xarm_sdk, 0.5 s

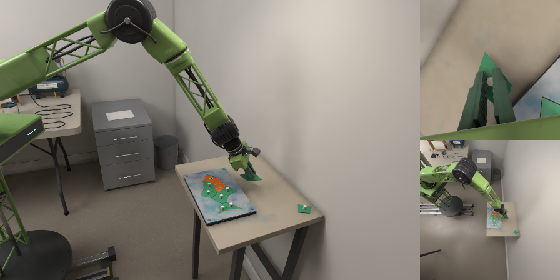R 1102 72 56, 56 3 -83, -23 -96 -19, 10. Base. Camera 932 -793 695, -1 87 -49, 100 5 6
arm.set_servo_cartesian([1102.5, 72.3, 56.4, -167.2, -31.8, -20.1])
arm.set_gripper_position(83)
base.move(0.0, 0.0, 0.0)

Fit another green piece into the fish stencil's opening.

arm.set_servo_cartesian([1068.6, 64.2, 55.2, -171.1, -31.5, -38.6])
arm.set_gripper_position(0)
base.move(-0.1, 0.0, 0.0)
